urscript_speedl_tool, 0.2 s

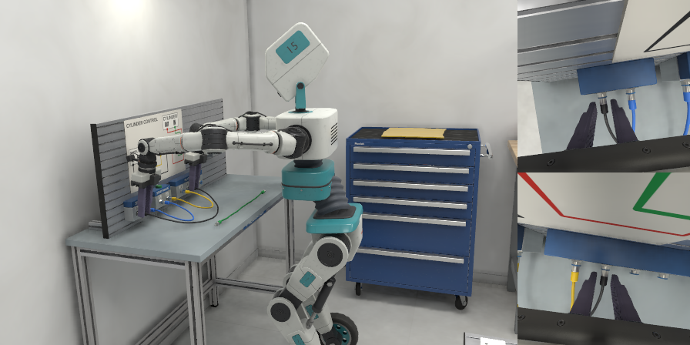R -313 554 2172, -16 99 6, 36 0 93, 28. L -455 554 1815, -16 98 7, 37 0 93, 28. Base. Camera 621, -1 22 97, 100 4 0

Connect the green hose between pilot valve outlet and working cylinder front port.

speedl(in_tool([-0.016, 0.006, -0.079, -0.01, 0.00, 0.09]), a=5) # right
rq_move(200) # right
speedl(in_tool([-0.019, 0.007, -0.069, 0.02, 0.01, -0.13]), a=5) # left
rq_move(200) # left
set_base([0.000, 0.000, 0.00])
